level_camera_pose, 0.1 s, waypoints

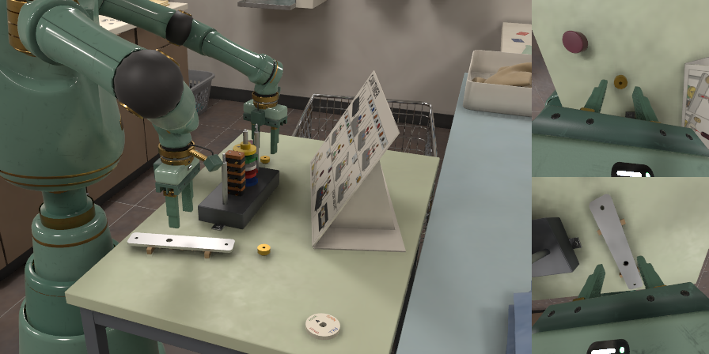R -168 579 1008, 0 100 0, -27 0 -96, 57. L 1 614 1434, 0 100 0, 84 0 -55, 46. Base. Camera 662, 0 44 90, 100 0 0
R458645502500600500473500404057 L500654609500600500584500445046 B500500500

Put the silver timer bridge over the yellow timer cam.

R455651502500600500486500401057
